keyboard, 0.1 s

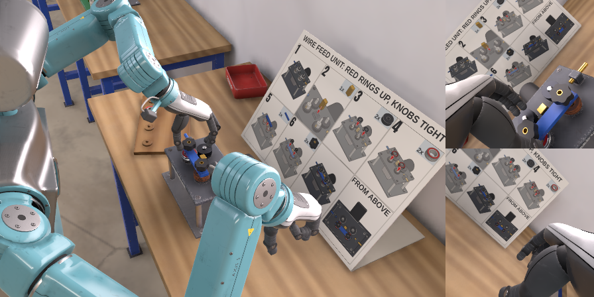R 124 582 442, 0 100 0, 90 0 43, 33, tips 15 14 125, 15 79 126, 6 44 74. L -52 624 750, 0 100 0, -96 0 -28, 50, tips 17 -11 125, 24 -76 126, 7 -76 125. Base. Camera 773, 1 65 76, 100 -2 0

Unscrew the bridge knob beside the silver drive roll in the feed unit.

R> x1 L> a4 r1 s1 e4 x6 thumb -2 2 0 index 0 1 0
